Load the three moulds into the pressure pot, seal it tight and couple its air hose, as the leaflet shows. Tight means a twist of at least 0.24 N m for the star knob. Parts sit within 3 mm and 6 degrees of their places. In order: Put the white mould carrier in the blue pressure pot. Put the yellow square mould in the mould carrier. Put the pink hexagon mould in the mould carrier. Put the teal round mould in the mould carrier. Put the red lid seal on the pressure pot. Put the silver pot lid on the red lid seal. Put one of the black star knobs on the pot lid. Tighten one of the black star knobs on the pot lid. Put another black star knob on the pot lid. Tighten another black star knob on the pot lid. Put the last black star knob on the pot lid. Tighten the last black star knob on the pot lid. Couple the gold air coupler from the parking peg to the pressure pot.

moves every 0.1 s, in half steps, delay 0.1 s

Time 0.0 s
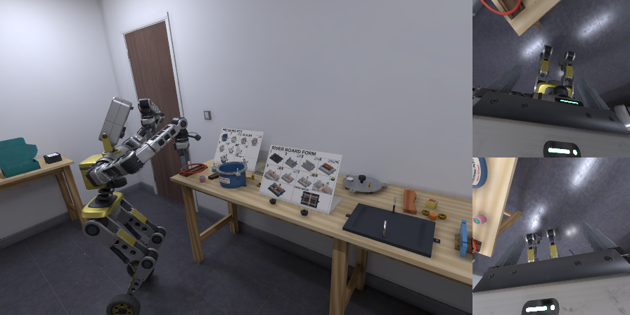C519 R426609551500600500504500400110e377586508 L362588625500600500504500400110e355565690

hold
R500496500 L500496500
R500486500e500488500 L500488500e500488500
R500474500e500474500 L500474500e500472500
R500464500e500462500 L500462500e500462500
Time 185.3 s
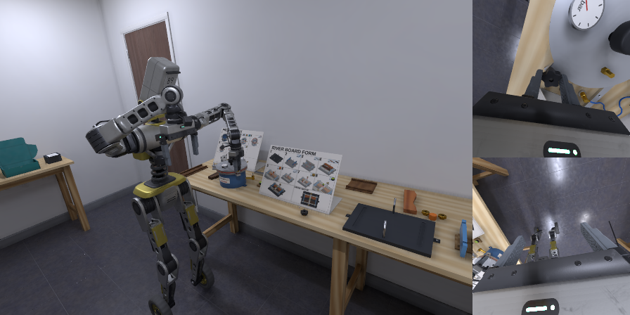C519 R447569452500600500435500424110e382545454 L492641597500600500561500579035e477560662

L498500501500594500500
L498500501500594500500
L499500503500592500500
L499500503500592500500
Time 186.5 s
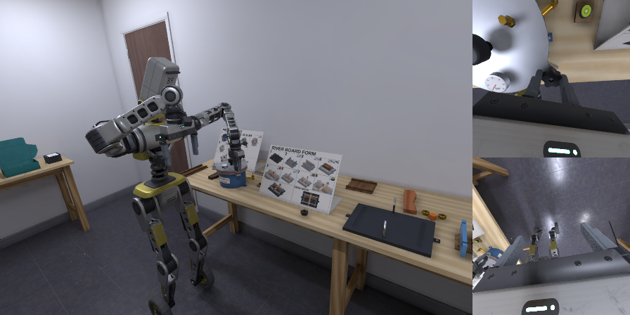C519 R447569452500600500435500424110e382545454 L492641597500600500538500407035e477559662

L500502500500592500500
L501502502500592500500
L501502502500592500500
L501502502500592500500
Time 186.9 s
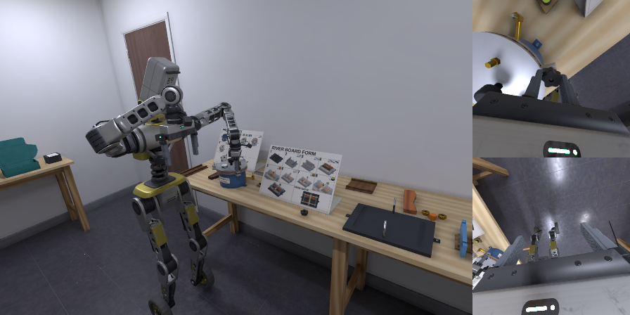C519 R447569452500600500435500424110e382545454 L491641597500600500470500405035e477558662

L501502502500592500500
L500502500500584500500
L500502500500570500500
L500502500500546500500e499508503
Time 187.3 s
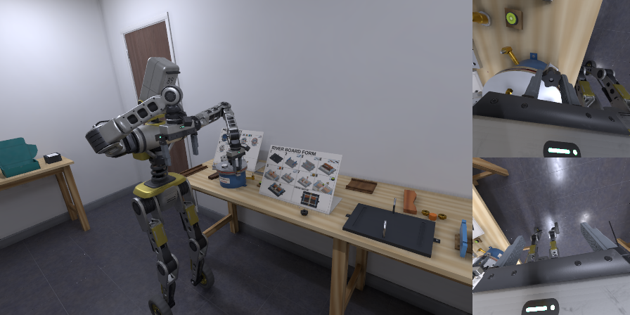C519 R447569452500600500435500424110e382545454 L491641597500600500418500443035e477557662

L500502500500520500500
hold
hold
L500502500500500500516
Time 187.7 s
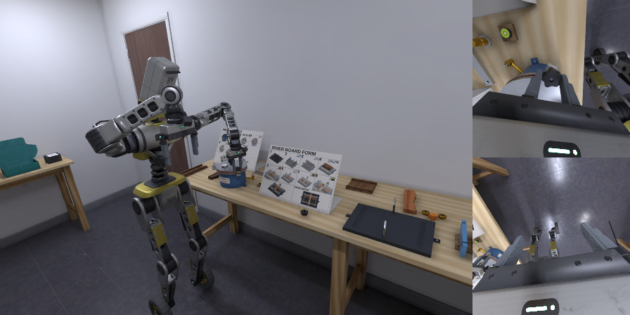C519 R447569452500600500435500424110e382545454 L491641597500600500411500455035e477558662

hold
hold
hold
hold
hold
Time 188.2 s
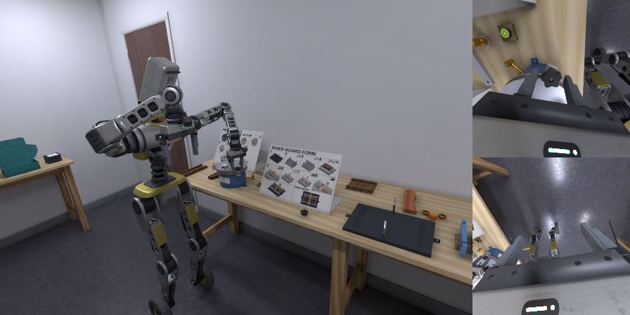C519 R447569452500600500435500424110e382545454 L491642597500600500411500455051e477559662

L500500500500496500500
L500500500500470500500
L500500500500440500500
L500500500500416500500
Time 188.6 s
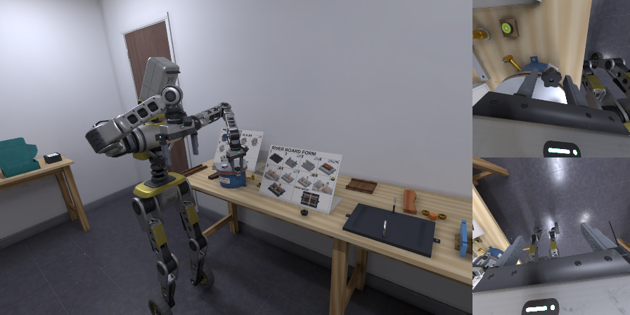C519 R447569452500600500435500424110e382545454 L491642597500600500419500442051e477559662

L500500500500402500500
L501500502500398500500
L501500502498396501500
L500500500500396500500
